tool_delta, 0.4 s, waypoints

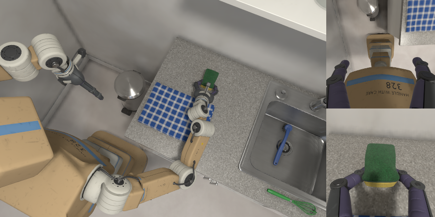R 232 983 428, 33 53 78, 92 0 -39, 38, tips 0 -30 146, 0 25 147. L -276 712 290, 0 100 0, 90 0 -43, 126, tips 0 75 146, 0 -74 147. Camera 1956, 1 96 29, 100 -1 0

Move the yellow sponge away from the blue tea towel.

R521455567498500501488t500502500i500496499 L500500500500500500500
